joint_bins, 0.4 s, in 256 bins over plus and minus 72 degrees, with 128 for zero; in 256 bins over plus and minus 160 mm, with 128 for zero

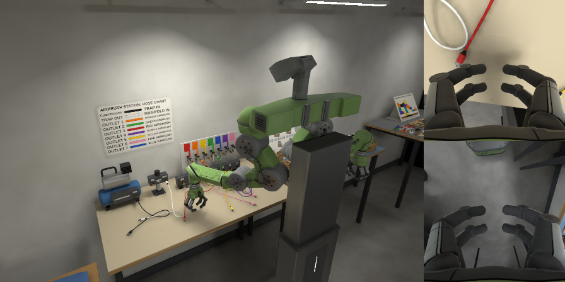R joints 102 -41 86 73 105 165 7, 16 -511 195, 0 0 -100, 100 -8 0, 25, tips 18 -21 131, 18 21 130, -18 21 131, -18 -21 131. L joints 24 -41 96 30 32 -104 110, 401 339 51, 0 0 -100, 19 -98 0, 25, tips 19 20 131, 18 -21 131, -18 -21 130, -18 20 130. Torso joints 829. Base. Camera -710 814 982, 81 -43 -39, -48 -88 -3

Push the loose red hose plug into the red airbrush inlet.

128 128 128 128 128 128 128 51 128 128 128 128 128 128 128 128 128 128 128 128 129 128 126 127 127 130 131 50 128 128 128 128 128 128 128 128 128 128 128 128 128 128 128 128
